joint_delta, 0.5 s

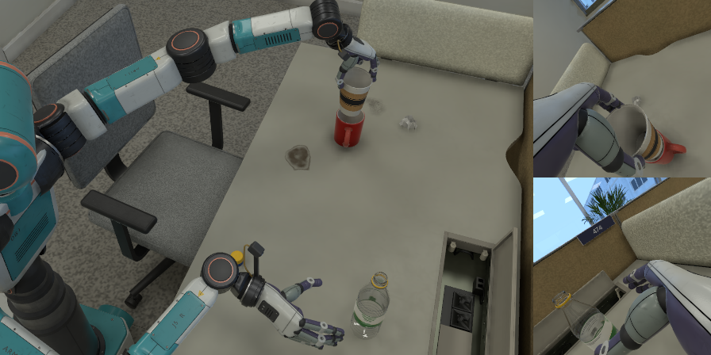R joints 80 18 -73 92 0 -76 152, 741 33 161, 76 55 -34, 59 -81 0, 93, tips 15 -10 122, 21 103 119, 4 105 123, -13 105 119, -28 102 98. L joints 123 53 -104 33 82 -69 21, 659 647 234, -1 -1 -100, -76 -65 1, 75, tips 16 -3 122, 24 -93 122, 7 -93 123, -8 -29 66, -17 -31 57. Torso joints 231. Camera 772 -474 1106, -20 63 -75, 95 31 1

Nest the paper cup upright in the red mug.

Rt500500500i500500500m500500500r500500500l500500500 L479497509464501522480484t500490500i499507501m500505500r500499498l500500501
